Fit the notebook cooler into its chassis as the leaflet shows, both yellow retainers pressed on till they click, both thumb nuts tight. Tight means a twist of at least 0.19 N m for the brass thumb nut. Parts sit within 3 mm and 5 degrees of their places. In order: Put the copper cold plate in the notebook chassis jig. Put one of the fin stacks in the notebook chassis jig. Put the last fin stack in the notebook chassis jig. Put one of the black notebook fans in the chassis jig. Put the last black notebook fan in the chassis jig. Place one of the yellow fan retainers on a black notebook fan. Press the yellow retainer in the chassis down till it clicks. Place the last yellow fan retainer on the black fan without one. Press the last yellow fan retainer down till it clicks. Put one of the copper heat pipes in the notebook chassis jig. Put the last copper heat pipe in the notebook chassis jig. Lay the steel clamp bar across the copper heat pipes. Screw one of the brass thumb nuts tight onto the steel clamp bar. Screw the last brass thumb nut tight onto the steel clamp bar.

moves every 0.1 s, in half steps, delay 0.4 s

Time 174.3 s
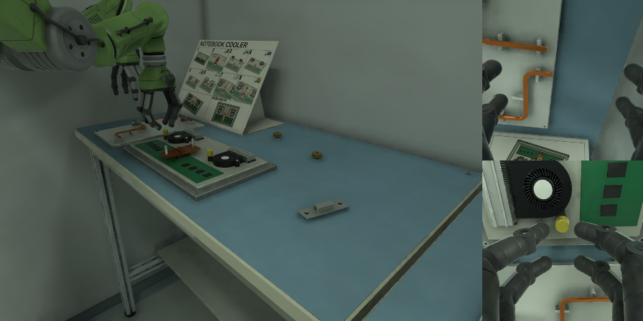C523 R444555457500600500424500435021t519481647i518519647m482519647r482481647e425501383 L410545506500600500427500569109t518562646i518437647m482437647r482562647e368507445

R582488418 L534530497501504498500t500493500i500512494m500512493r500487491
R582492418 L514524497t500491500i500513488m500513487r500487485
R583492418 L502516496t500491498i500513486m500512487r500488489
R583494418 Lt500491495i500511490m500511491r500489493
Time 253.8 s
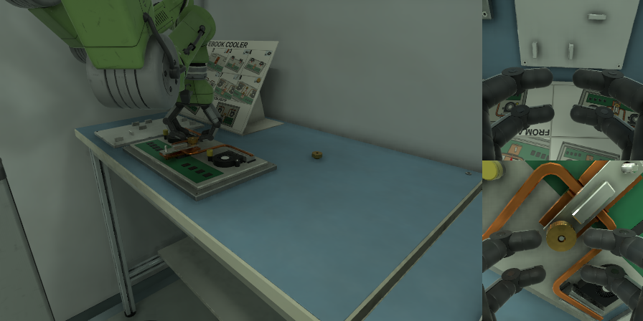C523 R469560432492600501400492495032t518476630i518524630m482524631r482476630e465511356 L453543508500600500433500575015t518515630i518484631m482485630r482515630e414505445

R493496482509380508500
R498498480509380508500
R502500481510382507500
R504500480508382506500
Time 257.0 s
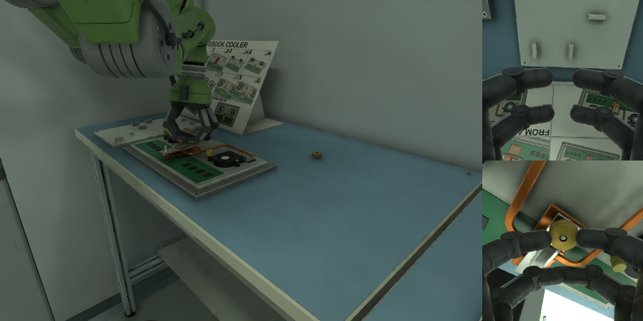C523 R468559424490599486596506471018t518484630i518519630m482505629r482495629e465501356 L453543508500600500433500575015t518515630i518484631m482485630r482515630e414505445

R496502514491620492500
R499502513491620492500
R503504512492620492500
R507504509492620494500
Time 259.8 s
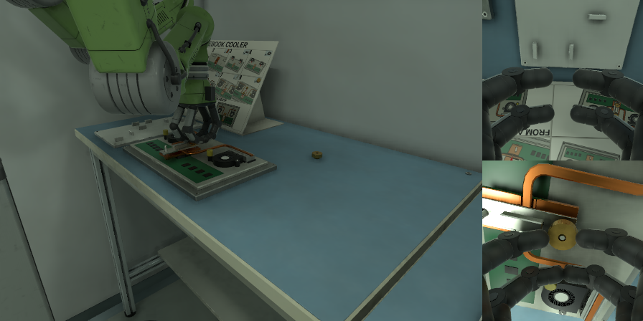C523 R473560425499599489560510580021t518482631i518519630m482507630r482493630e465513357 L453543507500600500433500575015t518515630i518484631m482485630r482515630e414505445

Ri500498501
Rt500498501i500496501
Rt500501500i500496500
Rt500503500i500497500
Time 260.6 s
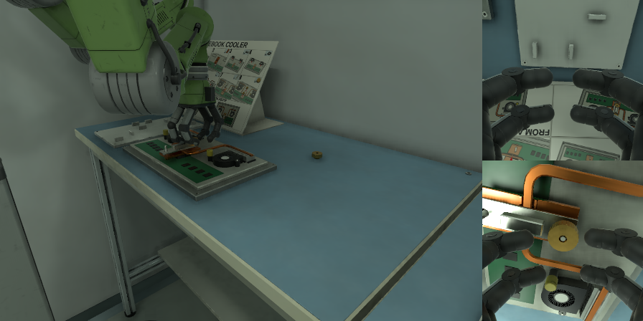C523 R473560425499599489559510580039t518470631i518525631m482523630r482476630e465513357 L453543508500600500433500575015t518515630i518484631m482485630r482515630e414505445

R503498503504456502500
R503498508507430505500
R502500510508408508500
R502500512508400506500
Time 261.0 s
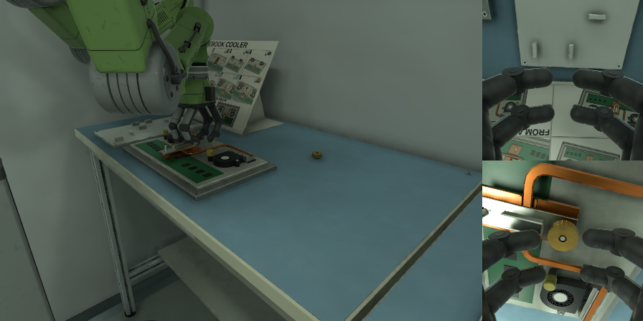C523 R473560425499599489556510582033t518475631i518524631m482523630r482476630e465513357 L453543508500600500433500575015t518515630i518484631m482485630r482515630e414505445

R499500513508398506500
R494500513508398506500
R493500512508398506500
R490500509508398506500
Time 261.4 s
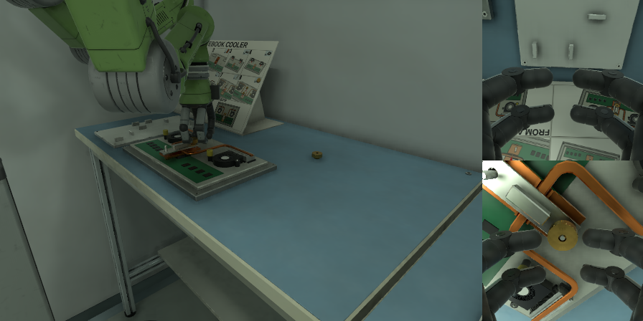C523 R474560428500600493504507600032t518476631i518524631m482523630r482476630e465512357 L453543508500600500433500575015t518515630i518484631m482485630r482515630e414505445

R488498508508398506500
R487498505508398506500
R486498503508402508500
R487500499507418505500
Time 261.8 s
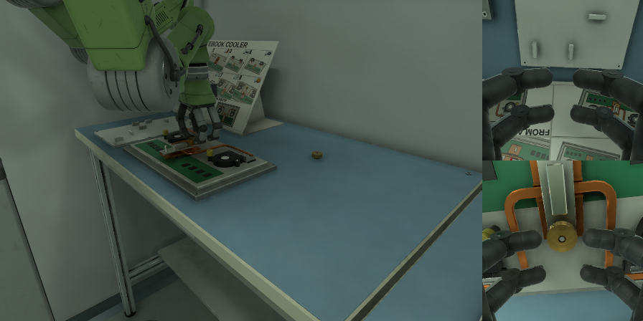C523 R473560431499600498441501581032t518476631i518524631m482523631r482476630e465512356 L453543508500600500433500575015t518515630i518484631m482485630r482515630e414505445

R491500500505440504500t500502500i500497500m500497500r500502500
R494502498504470502500t500504500i500495500m500495500r500505500
R498500499502490501500t500504500i500495500
R499498497t500504500i500495500m500495500r500505500
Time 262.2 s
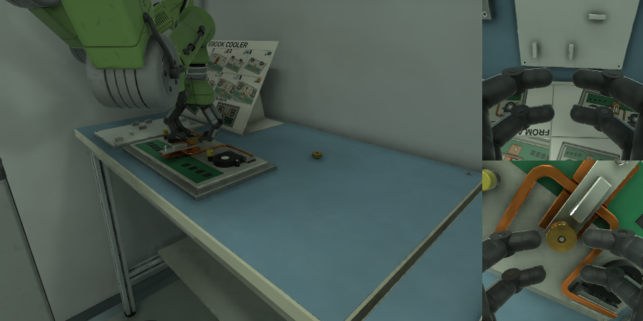C523 R470560432493600501401493511032t518476631i518524631m482523630r482476630e465511356 L453543508500600500433500575015t518515630i518484631m482485630r482515630e414505445

Rt500503500i500495500m500495500r500505500
Rt500498500i500498500m500495500
Ri500500499m500495500r500505500
Rm500495500r500505500
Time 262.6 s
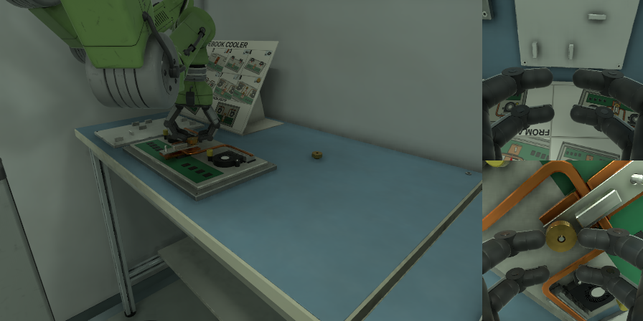C523 R469560433492600502401492490024t518480631i518520631m482519630r482480630e465510356 L453543508500600500433500575015t518515630i518484631m482485630r482515630e414505445

Rm500495500
Rm500495500r500505500
Rm500495500r500505500
Rm500495500
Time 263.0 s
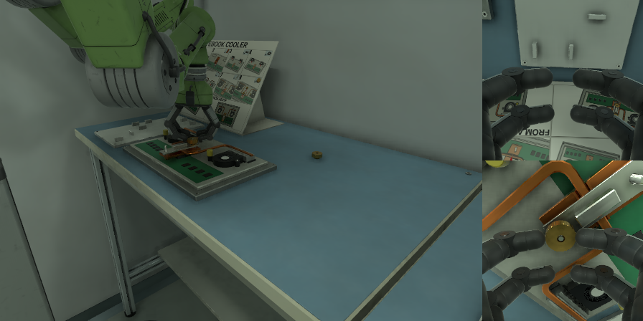C523 R469560433492600502401492491024t518478631i518519631m482514631r482486630e465510356 L453543508500600500433500575015t518515630i518484631m482485630r482515630e414505445

Rm500495500r500505500
Rt500505499i500498499m500498499r500502499
Rt500511495i500488494m500490492r500510493
Rt500516492i500480488m500482485r500518486
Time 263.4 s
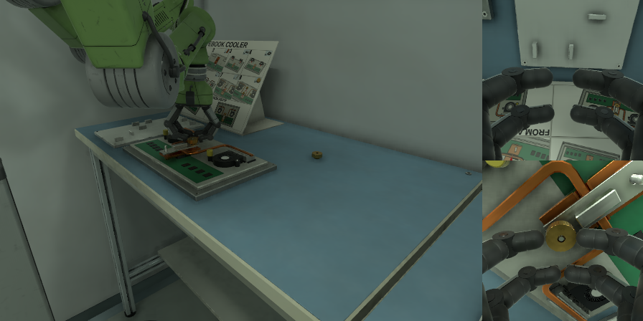C523 R469560433492600502401492491025t518478631i518519630m482508631r482491630e465510356 L453543508500600500433500575015t518515630i518484631m482485630r482515630e414505445

Rt500516491i500477486m500479483r500521484
Ri500478487m500480484r500520485
Rt501517491i500476487m500479485r500521486
Rt501517490i500476486
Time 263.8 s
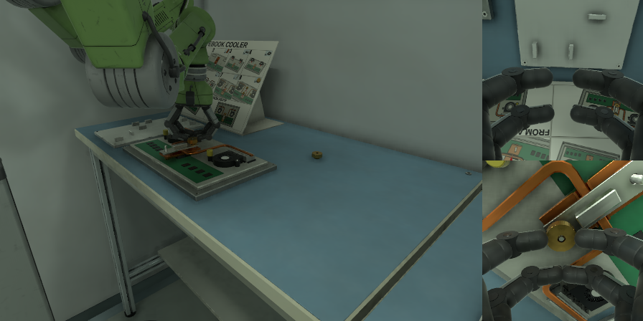C523 R469560433492600502401492491020t518482630i518517629m482505629r482494629e465510356 L453543508500600500433500575015t518515630i518484631m482485630r482515630e414505445

R501500498498508499500
R502502496498522499500
R503502497499536497500
R506502496497550497500
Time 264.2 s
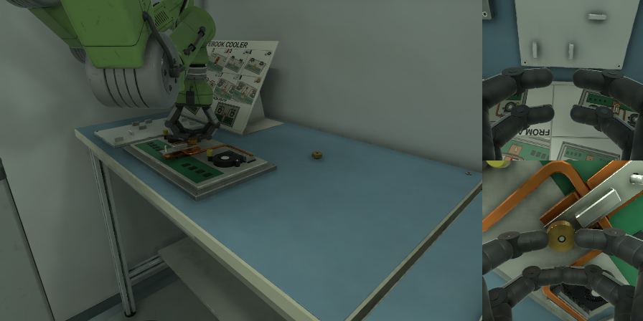C523 R469560433492600502401492491019t518482631i518517630m482505629r482494629e465510356 L453543507500600500433500575015t518515630i518484631m482485630r482515630e414505445

R509502495495560496500
R509502495495564496500
R508502492495564496500
R508502492495564496500
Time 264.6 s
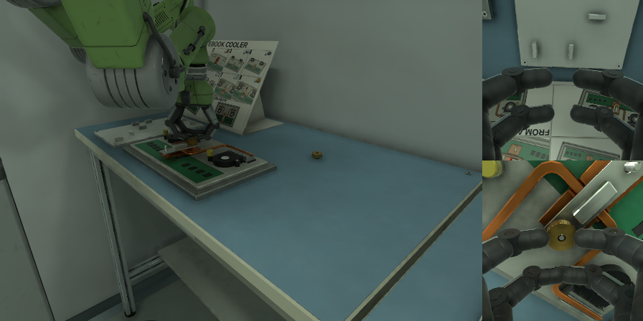C523 R470560433493600502401493510019t519482631i518517630m482505629r482495629e465511356 L453543508500600500433500575015t518515630i518484631m482485630r482515630e414505445

R508502492495564496500
R508502492495564496500
R508502492495556496500
R505502493497542497500
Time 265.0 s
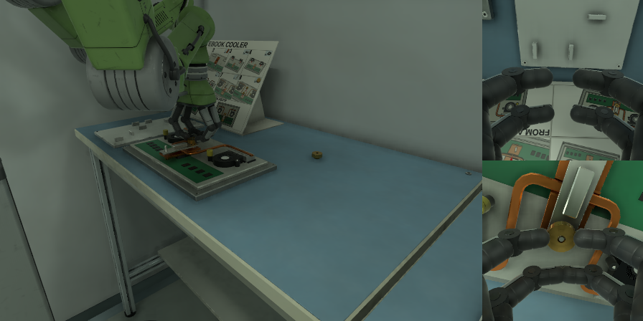C523 R472560432496600500415497553018t519483631i518517630m482505629r482495629e465511356 L453543507500600500433500575015t518515630i518484631m482485630r482515630e414505445

R504502495499526497500
R503502497499514497500
hold
hold
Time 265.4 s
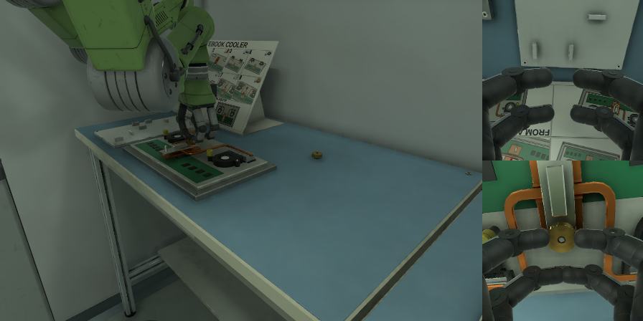C523 R473560431499600498444501583018t519483631i518517630m482505629r482495629e465512356 L453543507500600500433500574015t518515630i518484631m482485630r482515630e414505445

hold
hold
Rt499517489i501477486r500521484
hold
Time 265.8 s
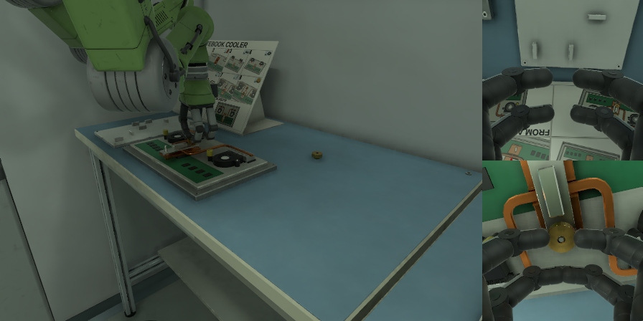C523 R473560430499600498450502587018t519483631i518517630m482505629r482495629e465512356 L453543507500600500433500575015t518515630i518484631m482485630r482515630e415505446

R502502496500500500500i501477486
Ri501477486
Ri501477486
Ri501477486
Ri501477486
Ri501477486
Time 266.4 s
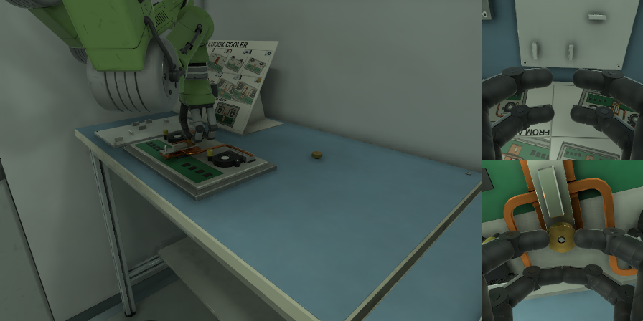C523 R473560430499600498451502587018t518483631i518517630m482505629r482495629e465512356 L453543507500600500433500575015t518515630i518484631m482485630r482515630e415505446

Ri501477486
hold
hold
hold
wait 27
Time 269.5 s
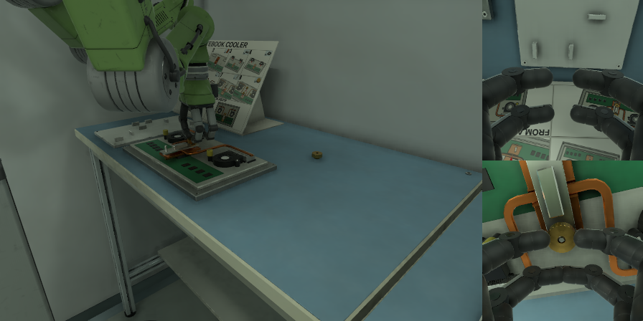C523 R473560430499600498451501587018t518483631i518517630m482505629r482495629e465512356 L453543508500600500433500575015t518515630i518484631m482485630r482515630e415505446

Ri501477487
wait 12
Rt500517490i501478488r500520486
Rt500508495i500489495m500489494r500510494
Rt501500500i500499500m500499500r500501500
Rt500499500i500501500m500501500r500499500
Rt500498500i500502500m500501500r500499500
R501502498t500497500i500502500m500502499r500499499
Rt500496500i500503500m500503499r500498499
Rt500491501i500510500m500513500r500487500
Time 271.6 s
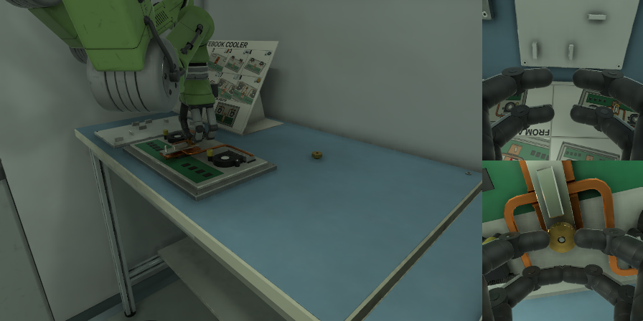C523 R473560430499600498451501587019t518482631i518517630m482506630r482494630e465512356 L453543508500600500433500575015t518515630i518484631m482485630r482515630e415505446

Rt500493500i500511501m500516501r500484501
Rt500498500i500507501m500514501r500486501
Ri500501500
Ri500497500
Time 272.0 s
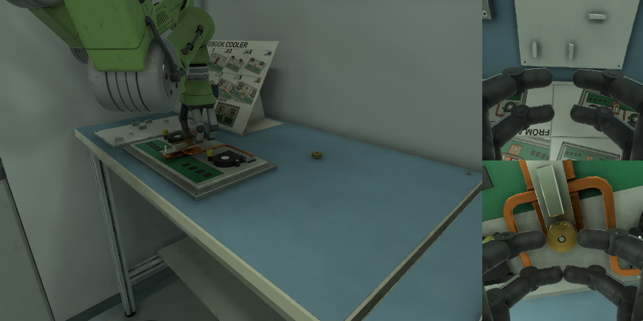C523 R474561430499600497451502587026t518478631i518520630m482508630r482492629e465512356 L453543508500600500433500575015t518515630i518484631m482485630r482515630e414505445

Ri500496500
R501494498
R501486498
R503478497500496500500
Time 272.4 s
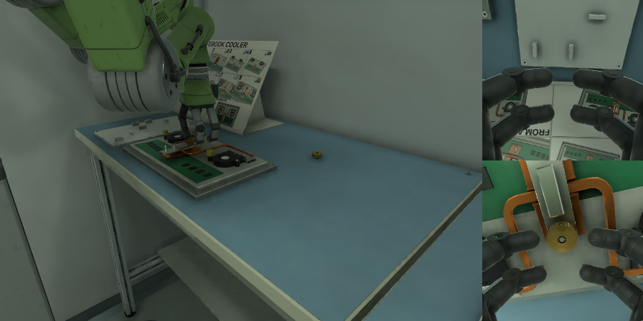C523 R473561430499600498451502587038t518474631i518528631m482523631r482476630e465512356 L453543508500600500433500574015t518515630i518484631m482485630r482515630e414505445

R510472498500488500500
R521474496501472498500
R533480495501458498500
R542488494501446498500
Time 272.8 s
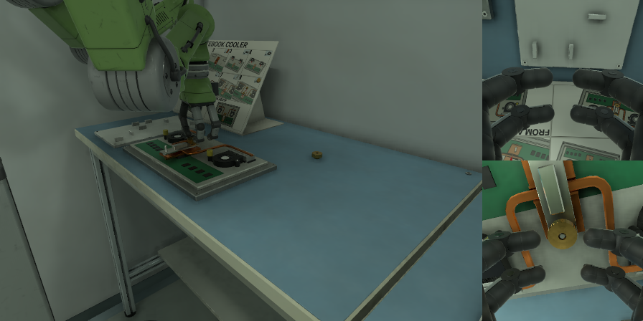C523 R474559430499600498450502587034t518475631i518525631m482524631r482476630e465512356 L453543508500600500433500575015t518515630i518484631m482485630r482515630e414505445

R548494495503438499500
R550498495503434499500
R550500495503432499500
R551500494501432498500
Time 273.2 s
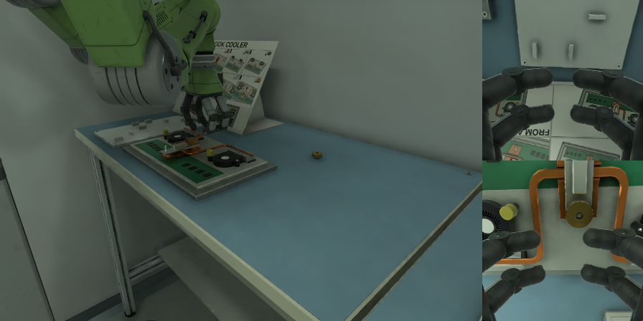C523 R479554430500600498431502573034t518475631i518525631m482524631r482476630e466510357 L453543508500600500433500575015t518515630i518484631m482485630r482515630e414505445

R551502494503432499500
R553502494503434499500
R551500494503434499500
R551500494503432499500
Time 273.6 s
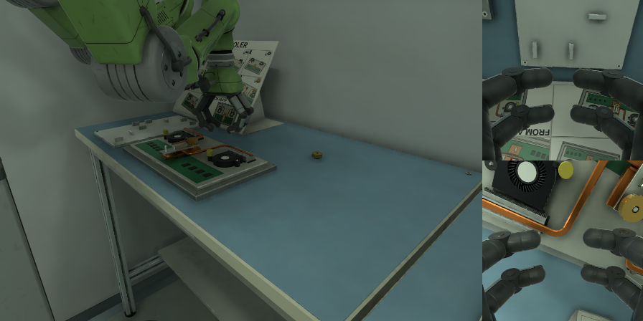C523 R490554429501600500405500531034t518475631i518525631m482524631r482476630e467508357 L453543508500600500433500575015t518515630i518484631m482485630r482515630e414505445

R553502494503432499500
R552502496503434499500
R552500496503434499500
R551500494502432501500
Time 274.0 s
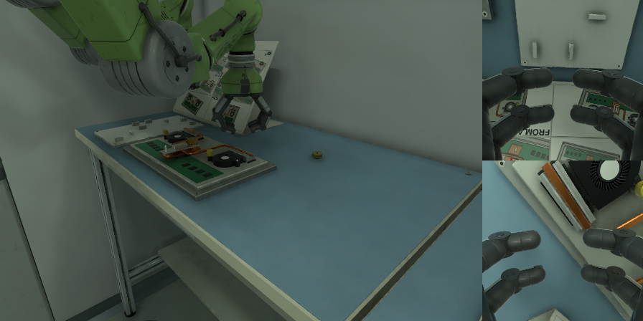C523 R501554429500600502402500482034t518475631i518525631m482524631r482476630e469507358 L453543508500600500433500574015t518515630i518484631m482485630r482515630e414505445

R553500494502432501500
R553500494502432501500
R552500496502432501500
R550500495502432501500
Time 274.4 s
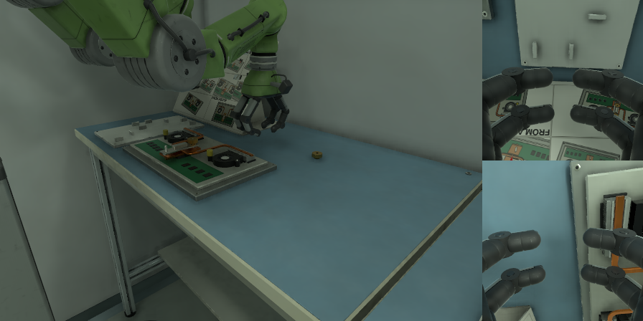C523 R512555428498600503422500437034t518475631i518525631m482524631r482476630e473505361 L453543508500600500433500575015t518515630i518484631m482485630r482515630e414505445

R551500494502434501500
R553500494500434500500
R552502496500432500500
R548504495500436500500
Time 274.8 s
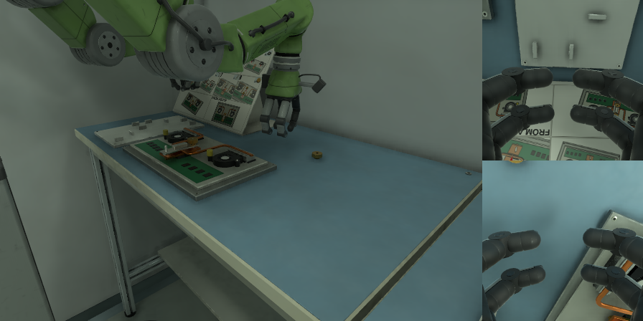C523 R524555427494600502462500407034t518475631i518525631m482524631r482476630e478502365 L453543507500600500433500575015t518515630i518484631m482485630r482515630e414505445

R544506495500442500500
R537510496500452500500
R527516499500464500500
R514520497500478500500
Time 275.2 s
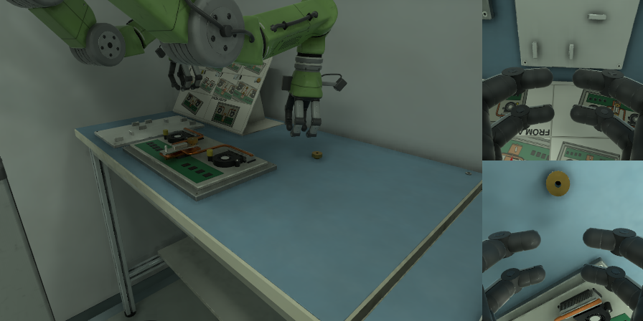C523 R535556427493600499511500401034t518475631i518525631m482524631r482476630e486498370 L453543507500600500433500575015t518515630i518484631m482485630r482515630e414505445

R505518498
R499512497
hold
hold
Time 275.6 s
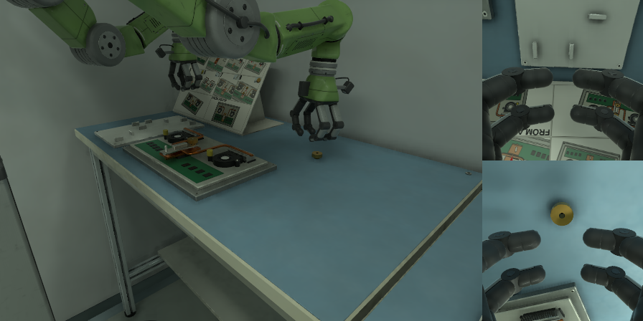C523 R542559426492600496542500409034t518475631i518525631m482524631r482476630e491496374 L453543507500600500433500574015t518515630i518484631m482485630r482515630e414505445

R499500497
hold
R498502499
R498508499
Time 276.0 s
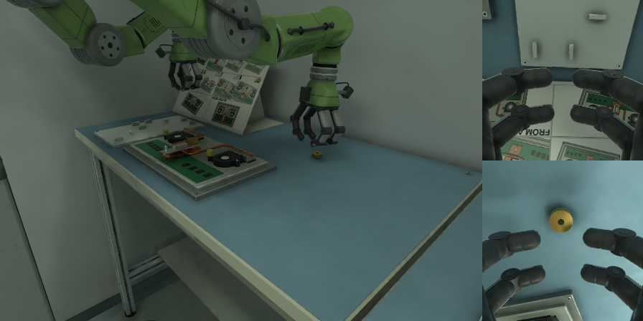C523 R542561426493600496544500410034t518475631i518525631m482524631r482476630e492496374 L453543507500600500433500574015t518515630i518484631m482485630r482515630e414505445

R498518499
R496528498
R496532498
R498530499
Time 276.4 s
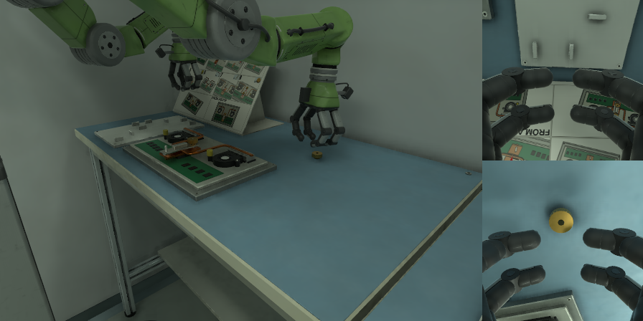C523 R542562426493600496543500410034t518475631i518525631m482524631r482476630e492496374 L453543507500600500433500575015t518515630i518484631m482485630r482515630e414505445

R499522497
R499514497
R501506498
hold
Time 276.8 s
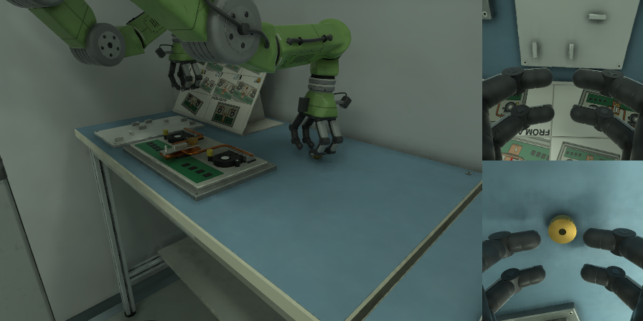C523 R542568426493600496543500410034t518475631i518525631m482524631r482476630e492498375 L453543507500600500433500575015t518515630i518484631m482485630r482515630e414505445

hold
Rt501503500i500497500m500496500r500503500
Rt501509500i500491500m500495500r500505500
Rt500510500i500495500m500495500
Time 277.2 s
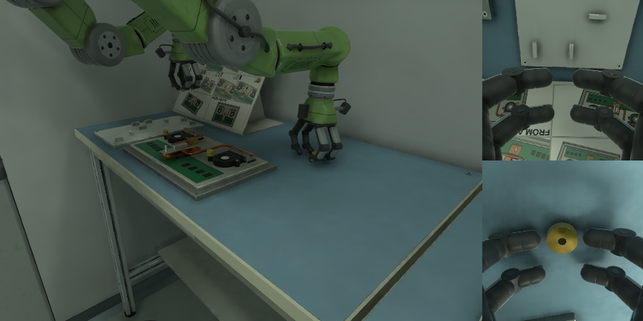C523 R542571426493600496543500410034t518475631i518525631m482524631r482476630e492498375 L453543507500600500433500575015t518515630i518484631m482485630r482515630e414505445

Rt500503500i500495500m500495500r500505500
Rt500496500i500500499m500495500r500505500
Rt500495499r500505500
Rt500502497i500494497m500495497r500504497
Rt500509496i500487495m500490494r500509495
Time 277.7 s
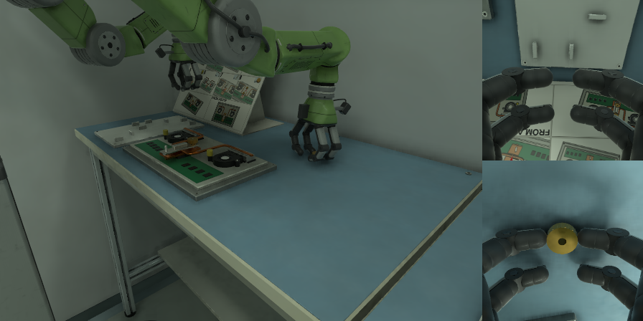C523 R542571426493600496543500410022t519482631i518519631m482520631r482480630e492498375 L453543507500600500433500574015t518515630i518484631m482485630r482515630e414505445

Rt500512495i500484493m500487492r500512493
Rt500510496m500490495
Rt500510496i500484493m500494498r500507498
Ri500484492r500504499
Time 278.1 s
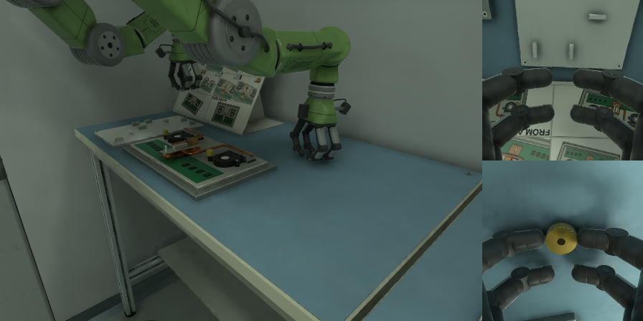C523 R542571426493600496543500410024t518479630i518519630m482515630r482485630e492498375 L453543507500600500433500575015t518515630i518484631m482485630r482515630e414505445

Ri500485493m500497500
R499496497t500508496i500487493m500499500r500501499
R498490499t500506497i500490495m500501501r500499500
R498480499t500504498i500492496m500504502r500497501
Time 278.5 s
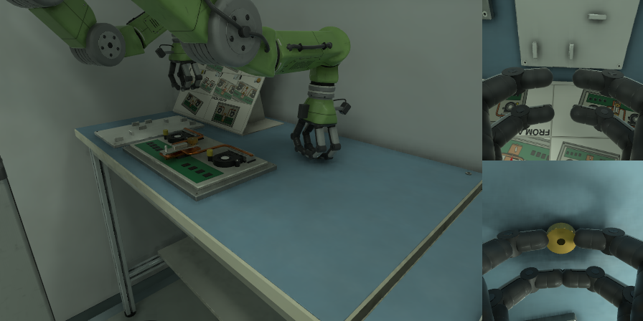C523 R542571426493600496543500410019t519482630i518517630m482506625r482493625e492498375 L453543507500600500433500575015t518515630i518484631m482485630r482515630e414505445

R499472497i500494497m500505502r500496502
R499464497t500503499i500495498m500505503r500495503
R499456497t500503499
R498448499m500501501r500499501
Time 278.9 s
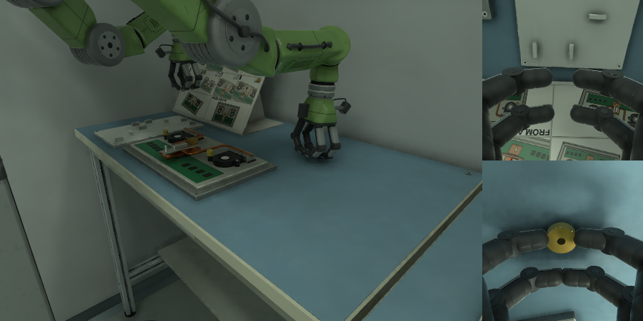C523 R542570426493600496543500410019t519482630i518517631m482506626r482493626e492498375 L453543507500600500433500575015t518515630i518484631m482485630r482515630e414505445

R499448497t500505498i500492497m500499499r500501499
R499460497m500498499r500502499
R498472499i500491496m500498499r500502499
Rm500498499r500502499
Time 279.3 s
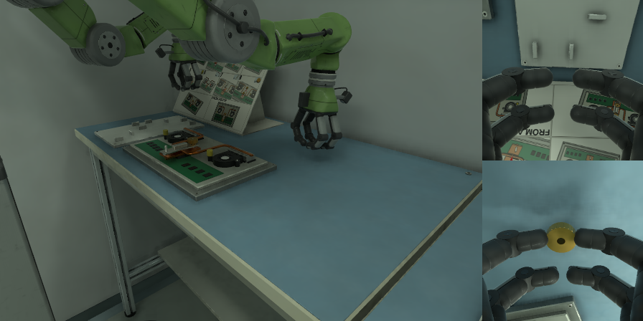C523 R542563426493600497543500410020t519481631i518517631m482511629r482488629e491497374 L453543507500600500433500574015t518515630i518484631m482485630r482515630e414505445

Rt500506497
hold
R501498498t500505497i500492496
R497498497500498500500m500501500r500499500
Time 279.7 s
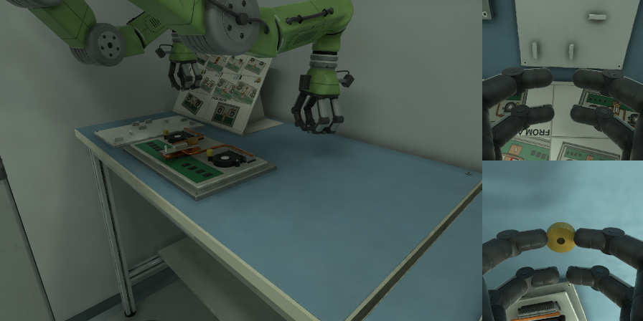C523 R542554426493600497543500410020t519481631i518517631m482510628r482489628e491494374 L453543507500600500433500575015t518515630i518484631m482485630r482515630e414505445

R489498495500496500500t500505498i500493496
R476498494500490500500
R460496491500480500500
R442494488500472500500i500492497
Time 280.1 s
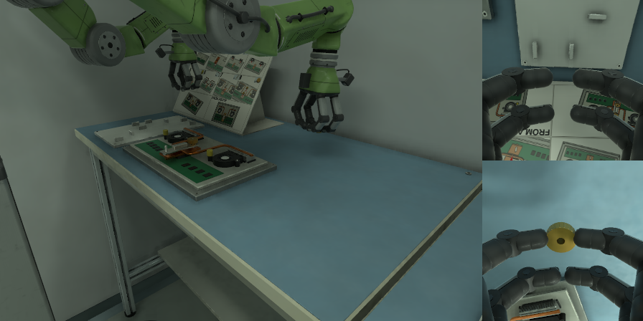C523 R542554426493600496543500410019t519481631i518517631m482509628r482490628e491494374 L453543508500600500433500575015t518515630i518484631m482485630r482515630e414505445

R425494487500466500500m500499500r500501500
R415496485500462500500i500492496
R413496484500460500500
R413496484499458502500
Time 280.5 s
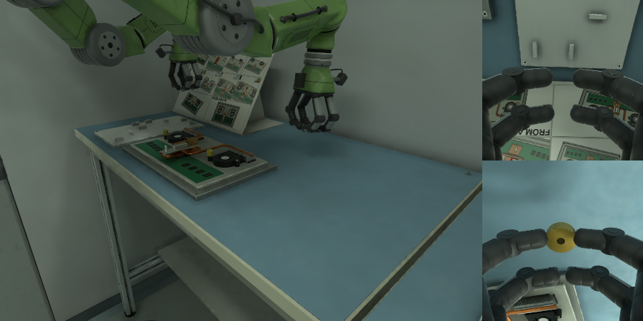C523 R537554425493600496551500414020t519481631i518517631m482510628r482489628e488495372 L454543508500600500433500574015t518515630i518484631m482485630r482515630e414505445

R416496483499460502500
R416496483499460502500i500493497m500501501r500499501
R413496484499460502500t500504498
R411496483499460502500
